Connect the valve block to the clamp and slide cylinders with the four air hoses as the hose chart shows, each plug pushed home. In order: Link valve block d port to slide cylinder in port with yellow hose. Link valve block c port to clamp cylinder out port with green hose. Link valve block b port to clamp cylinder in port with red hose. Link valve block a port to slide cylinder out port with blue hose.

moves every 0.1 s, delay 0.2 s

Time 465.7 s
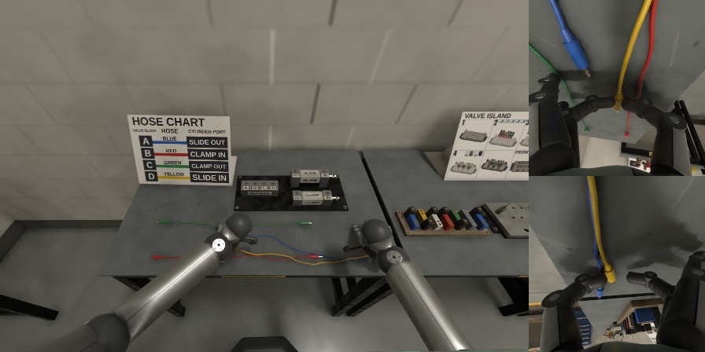C549 R598695329535592516479491597025t500478629i523601631m500520630r477602629e596633231 L463693331463592512493510401007t500515629i523416642m500490631r477418643e424634257

R499501501
R499503500
R500499499
hold
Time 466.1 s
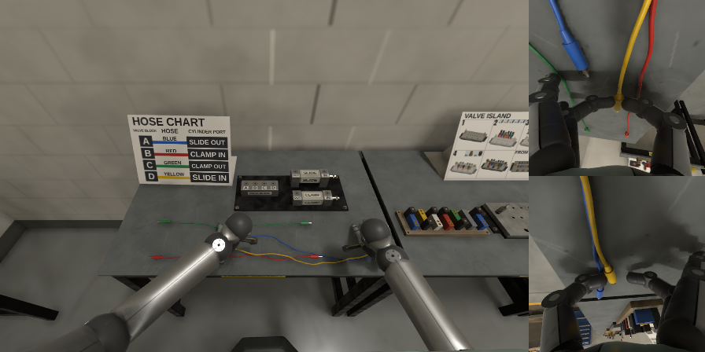C549 R598695330535592516479491597024t500478628i523601631m500520630r477602629e596633232 L463693331463592512493511401007t500515629i523416642m500490631r477418643e424634257

R499499500t500499501
hold
hold
hold
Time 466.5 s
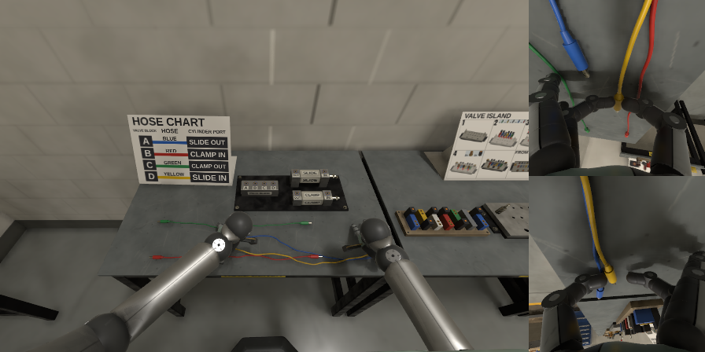C549 R598695330535592516479491597025t500478629i523601631m500520630r477602629e596633232 L463693331463592512493511401007t500515629i523416642m500490631r477418643e424634257

hold
R499499500501497501500
R498498501501495501500
R498499501500494500500t500500501
